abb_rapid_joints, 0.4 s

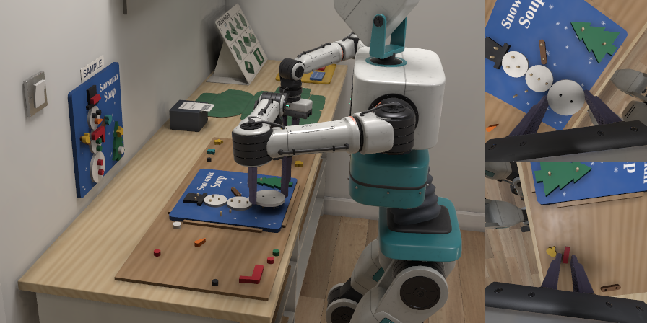R joints 84 78 -92 130 84 -85 -20, 333 -317 856, 0 0 -100, 95 -31 0, 23. L joints 85 20 -92 114 84 -88 41, 347 29 860, 0 0 -100, -79 -61 0, 87. Torso joints 330. Base. Camera 132 1714 1701, 15 -90 -40, -98 -17 1
T_ROB_R: MoveAbsJ [84.1,77.7,-92.2,129.7,83.8,-84.7,-19.7], vmax, fine, tool0;
T_ROB_R: g_MoveTo 22.9;
T_ROB_L: MoveAbsJ [85.4,20.3,-92.2,114.0,84.3,-88.2,41.4], vmax, fine, tool0;
T_ROB_L: g_MoveTo 86.6;
Set_torso [329.7];
Set_base [0.0,0.0,0.0];

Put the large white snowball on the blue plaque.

T_ROB_R: MoveAbsJ [81.2,77.1,-93.8,128.9,80.5,-81.7,-19.5], vmax, fine, tool0;
T_ROB_L: MoveAbsJ [84.6,20.3,-92.9,113.9,83.3,-87.6,41.4], vmax, fine, tool0;
T_ROB_L: g_MoveTo 76.8;
Set_base [0.1,0.0,0.0];
